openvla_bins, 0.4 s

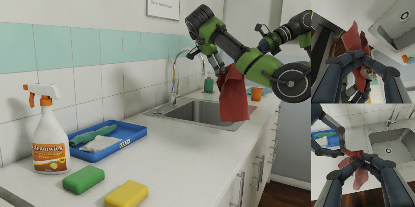R 336 -161 954, -61 48 63, 62 -21 75, 0, tips 0 -8 146, 12 5 148, -12 4 147. L 243 -123 950, 49 77 40, -12 -40 91, 0, tips 0 6 143, 12 -8 145, -12 -7 145. Base. Camera 381, 1 -97 -24

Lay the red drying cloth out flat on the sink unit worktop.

121 141 130 128 128 128 0 128 128 128 128 128 128 128 128 128 116 107 107 117 101 166 0 128 128 128 128 128 128 128 128 128 128 128 128
